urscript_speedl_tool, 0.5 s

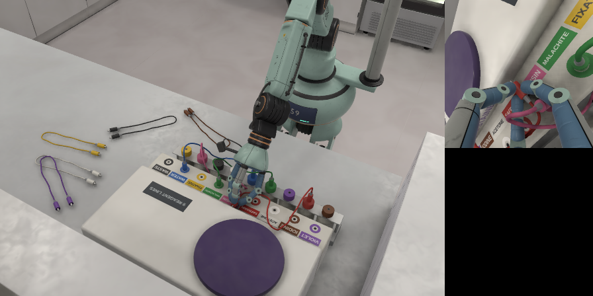R 46 892 718, -35 72 -60, 36 70 62, 10, tips 0 -13 147, 12 4 147, -13 5 147. Base. Camera 1027, 1 70 71, 100 -1 0

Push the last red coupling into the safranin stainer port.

speedl(in_tool([-0.002, -0.061, -0.065, 0.01, 0.00, 0.00]), a=5)
rq_move(255)
set_thumb([0.000, 0.000, 0.000])
set_index([0.000, 0.000, 0.000])
set_middle([0.000, 0.000, 0.000])
set_base([0.000, 0.000, 0.000])
